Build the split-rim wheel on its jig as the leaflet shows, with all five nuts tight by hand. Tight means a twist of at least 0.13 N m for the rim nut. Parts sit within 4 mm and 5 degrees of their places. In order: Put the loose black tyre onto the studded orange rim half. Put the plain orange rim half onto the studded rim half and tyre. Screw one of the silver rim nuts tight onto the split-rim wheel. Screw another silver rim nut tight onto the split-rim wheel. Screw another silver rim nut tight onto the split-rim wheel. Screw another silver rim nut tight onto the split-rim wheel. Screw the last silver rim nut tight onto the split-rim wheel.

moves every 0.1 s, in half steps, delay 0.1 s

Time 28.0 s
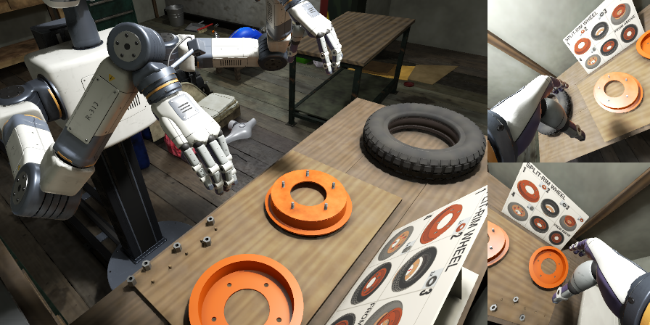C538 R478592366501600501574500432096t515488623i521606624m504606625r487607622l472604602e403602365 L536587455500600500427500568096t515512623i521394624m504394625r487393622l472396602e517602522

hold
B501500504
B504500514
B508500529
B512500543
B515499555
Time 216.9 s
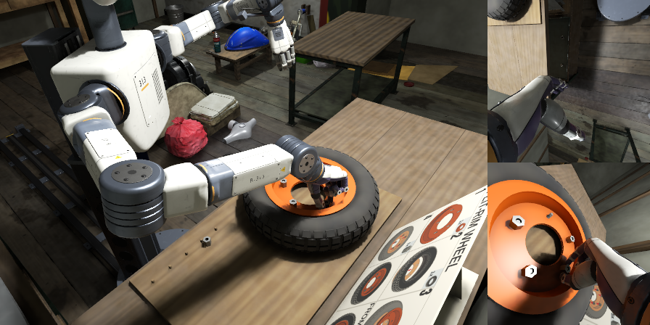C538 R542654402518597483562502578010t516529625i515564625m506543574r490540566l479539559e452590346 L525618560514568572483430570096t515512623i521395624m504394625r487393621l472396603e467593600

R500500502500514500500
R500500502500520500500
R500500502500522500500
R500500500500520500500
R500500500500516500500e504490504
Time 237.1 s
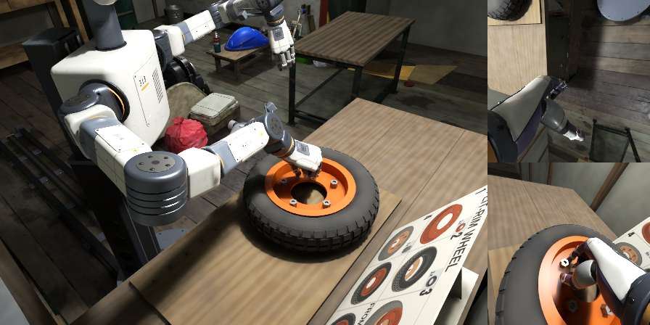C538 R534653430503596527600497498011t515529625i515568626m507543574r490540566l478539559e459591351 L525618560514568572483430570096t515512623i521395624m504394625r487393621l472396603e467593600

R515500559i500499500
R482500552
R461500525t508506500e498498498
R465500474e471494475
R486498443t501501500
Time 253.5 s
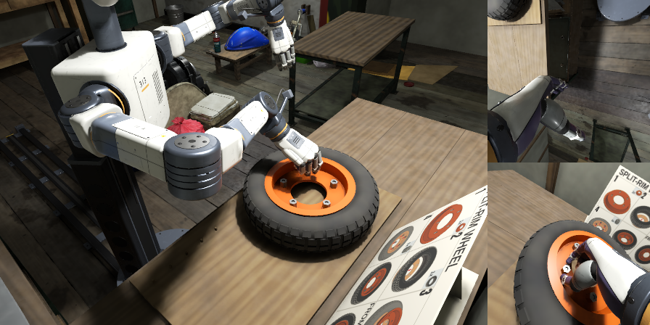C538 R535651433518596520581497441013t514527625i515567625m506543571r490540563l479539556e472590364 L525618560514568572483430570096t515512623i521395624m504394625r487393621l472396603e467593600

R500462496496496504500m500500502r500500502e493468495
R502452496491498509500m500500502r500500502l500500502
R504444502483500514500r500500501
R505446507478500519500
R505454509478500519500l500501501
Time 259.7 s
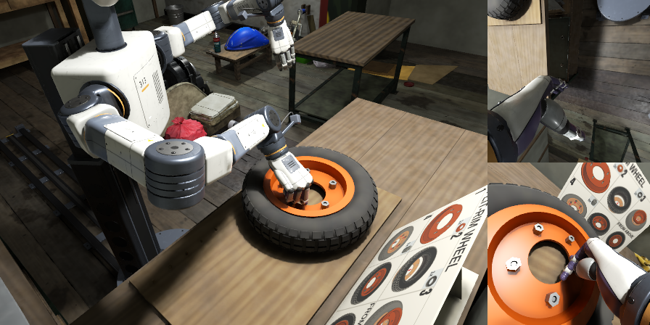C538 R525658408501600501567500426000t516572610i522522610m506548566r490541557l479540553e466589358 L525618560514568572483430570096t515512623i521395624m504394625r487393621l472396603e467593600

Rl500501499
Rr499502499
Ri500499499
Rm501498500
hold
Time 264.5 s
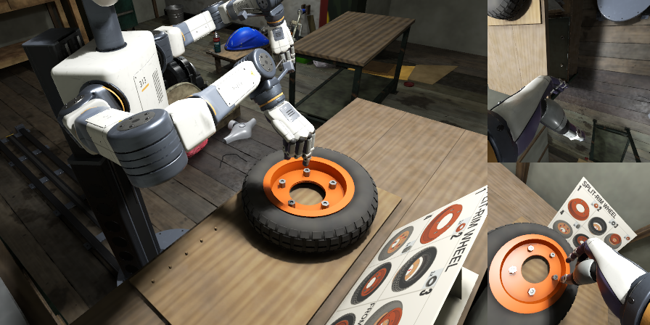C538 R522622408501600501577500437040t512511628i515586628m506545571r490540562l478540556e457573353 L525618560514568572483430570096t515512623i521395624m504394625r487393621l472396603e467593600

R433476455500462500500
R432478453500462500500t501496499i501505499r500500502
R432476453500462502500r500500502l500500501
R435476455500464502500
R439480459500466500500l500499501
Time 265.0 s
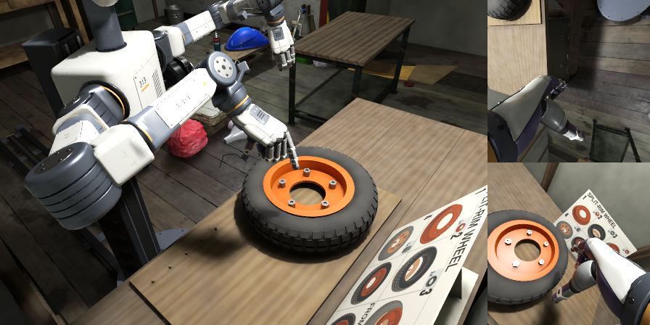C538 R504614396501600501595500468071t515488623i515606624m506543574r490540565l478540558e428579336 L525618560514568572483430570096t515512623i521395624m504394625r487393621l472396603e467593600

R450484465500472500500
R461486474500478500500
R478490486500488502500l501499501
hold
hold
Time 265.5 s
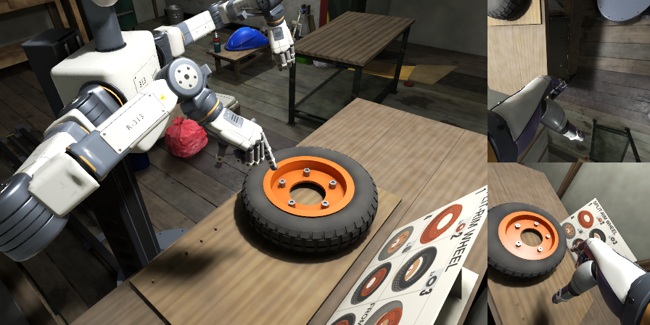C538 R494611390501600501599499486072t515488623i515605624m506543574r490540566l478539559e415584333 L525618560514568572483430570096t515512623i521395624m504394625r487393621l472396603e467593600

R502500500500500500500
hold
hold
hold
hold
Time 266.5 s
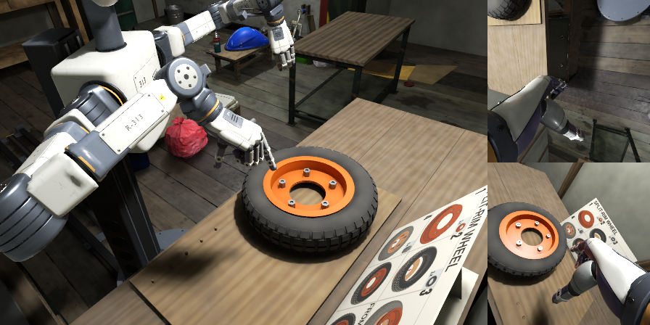C538 R494611389500600501599500486072t515488623i515605624m506543574r490540566l479539560e415584333 L525618560514568572483430570096t515512623i521395624m504394625r487393621l472396603e467593600

hold
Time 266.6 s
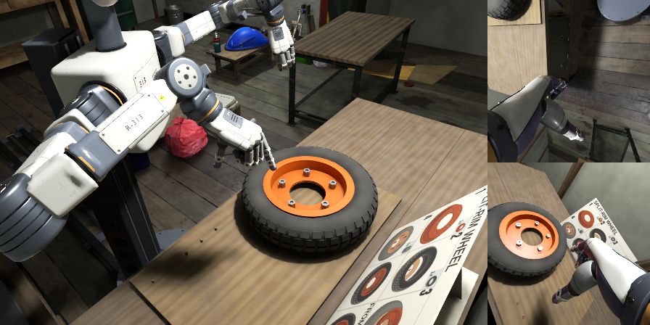C538 R494611389500600501599500486072t515488623i515605624m506543574r490540566l479539560e415584333 L525618560514568572483430570096t515512623i521395624m504394625r487393621l472396603e467593600

hold
hold
hold
hold
hold
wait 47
done
